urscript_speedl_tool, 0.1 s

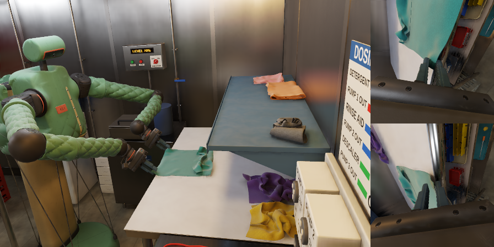R -215 727 1340, 77 64 -8, -64 77 6, 16. L -162 725 1595, 78 60 -20, -57 80 15, 16. Base. Camera 1646, -3 34 94, 100 8 0

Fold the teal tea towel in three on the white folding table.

speedl(in_tool([-0.017, 0.019, 0.000, 0.00, 0.00, 0.00]), a=5) # right
rq_move(237) # right
speedl(in_tool([-0.010, 0.024, -0.002, 0.00, 0.00, 0.00]), a=5) # left
rq_move(237) # left
set_base([0.000, 0.000, 0.00])
